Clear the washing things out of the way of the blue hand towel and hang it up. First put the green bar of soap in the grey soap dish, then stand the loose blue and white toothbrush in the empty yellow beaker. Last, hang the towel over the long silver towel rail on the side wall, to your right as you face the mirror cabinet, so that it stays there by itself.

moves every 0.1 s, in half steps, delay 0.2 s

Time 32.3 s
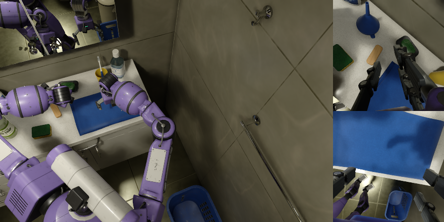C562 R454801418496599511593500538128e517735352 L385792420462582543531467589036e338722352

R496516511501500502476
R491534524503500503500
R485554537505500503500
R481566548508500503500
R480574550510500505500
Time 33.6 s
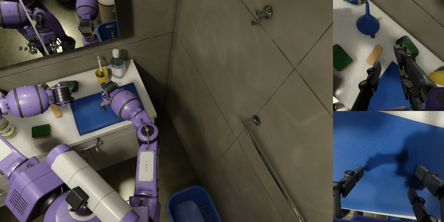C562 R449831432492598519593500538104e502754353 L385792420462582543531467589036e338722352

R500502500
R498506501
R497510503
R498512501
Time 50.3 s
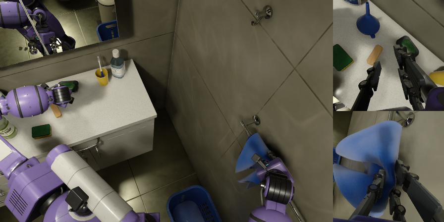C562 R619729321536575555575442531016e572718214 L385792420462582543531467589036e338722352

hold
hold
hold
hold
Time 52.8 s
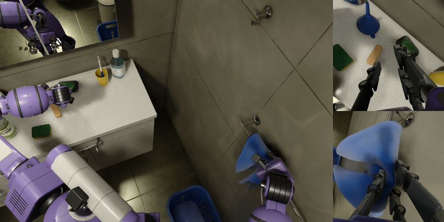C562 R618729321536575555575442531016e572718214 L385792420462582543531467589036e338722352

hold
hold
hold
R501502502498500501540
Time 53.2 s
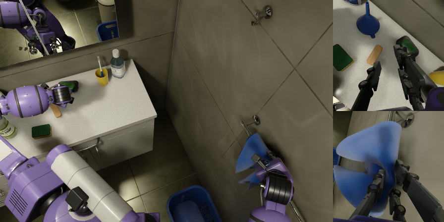C562 R618729320536575555575441531016e572718213 L385792420462582543531467589036e338722352

R501502502498500501540
R501502502500500500540
R503500500502500499540
R503502500500500500540
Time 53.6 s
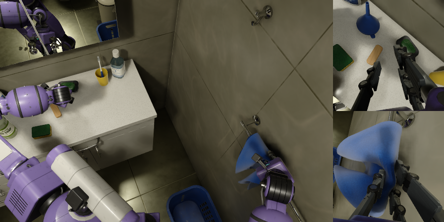C562 R618729321535576555575442531026e572718214 L385792420462582543531467589036e338722352

R501502502500500500532
hold
hold
hold
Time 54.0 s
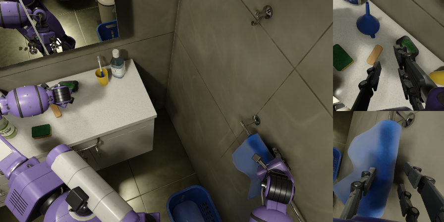C562 R619729321535576555575442531069e572718214 L385792420462582543531467589036e338722352

hold
R499494496
R494482487
R486462478
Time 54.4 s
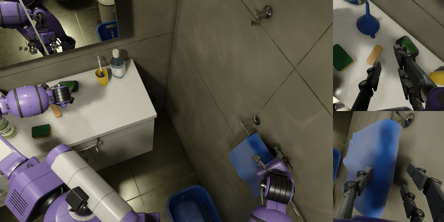C562 R618729320535576555575442531071e572718214 L385792420462582543531467589036e338722352

R477442467
R463432461
R444436464e500506497
R430448471
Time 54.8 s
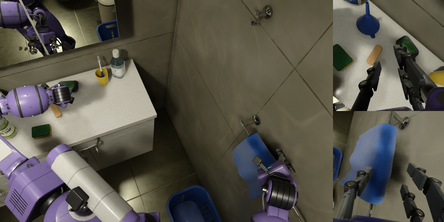C562 R613718314536575555575442531071e571717212 L385792420462582543531467589036e338722352

R418460479
R413470483
R416476486
R430482490
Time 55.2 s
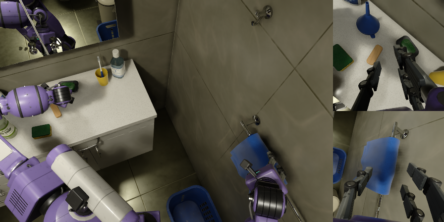C562 R596708308536575555575441531071e570718211 L385792420462582543531467589036e338722352

R452488494e509500513
R472494498e509500513
R489498502
hold
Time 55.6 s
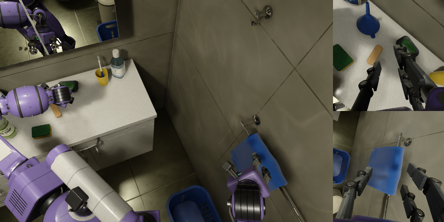C562 R585705306536575555575441531071e571718213 L385792420462582543531467589036e338722352

hold
hold
R500500500
hold
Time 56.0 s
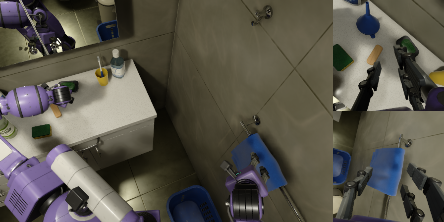C562 R584705307536575555575442531072e572718213 L385792420462582543531467589036e338722352

hold
hold
hold
hold
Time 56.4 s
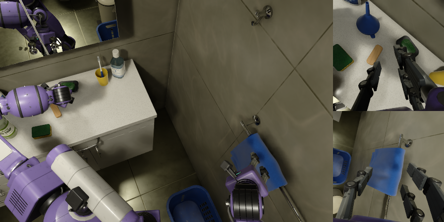C562 R584705307535575555575442531071e572717213 L385792420462582543531467589036e338722352

hold
hold
hold
hold
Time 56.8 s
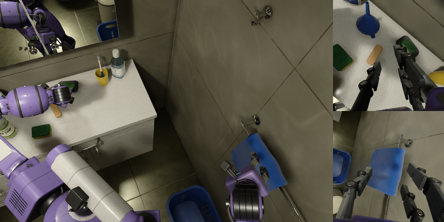C562 R584705307535575555575442531071e572717213 L385792420462582543531467589036e338722352

hold
hold
hold
hold
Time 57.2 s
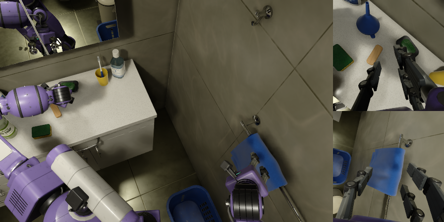C562 R584705307535575555575442531071e572717213 L385792420462582543531467589036e338722352

done
